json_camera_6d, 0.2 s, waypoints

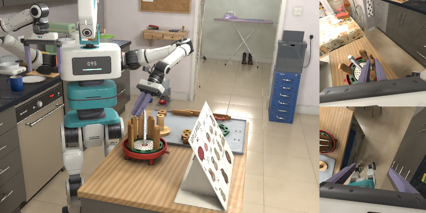R -521 -168 1598, -2 94 35, -100 -5 6, 128. L -110 31 1635, -47 84 -27, -77 -24 59, 18. Base. Camera 1679, 2 -94 -35
{"right": {"position": [-0.521, -0.168, 1.598], "rotation": [-0.070, 0.350, -0.934, -0.997, -0.045, 0.058], "gripper": 0.128}, "left": {"position": [-0.110, 0.031, 1.635], "rotation": [-0.430, -0.483, -0.763, -0.770, -0.244, 0.589], "gripper": 0.018}, "base": [0.000, 0.000, 0.000]}

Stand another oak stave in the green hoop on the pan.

{"right": {"position": [-0.521, -0.168, 1.598], "rotation": [-0.070, 0.350, -0.934, -0.997, -0.045, 0.058], "gripper": 0.128}, "left": {"position": [-0.108, 0.003, 1.627], "rotation": [-0.431, -0.482, -0.763, -0.770, -0.244, 0.589], "gripper": 0.018}, "base": [0.000, 0.000, 0.000]}
